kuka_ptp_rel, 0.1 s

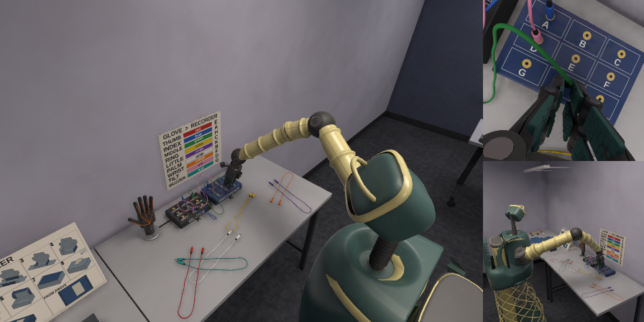R joints 119 25 24 81 -51 -34 15, 933 -286 93, 28 6 -96, 22 -98 0, 11. Torso joints 656. Base. Camera -9 565 1152, 58 -58 -58, -70 -72 3

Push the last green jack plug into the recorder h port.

PTP_REL {A1 -0.11, A2 -0.05, A3 -0.12, A4 0.08, A5 -0.04, A6 0.27, A7 0.08}
GRIP(5.4)
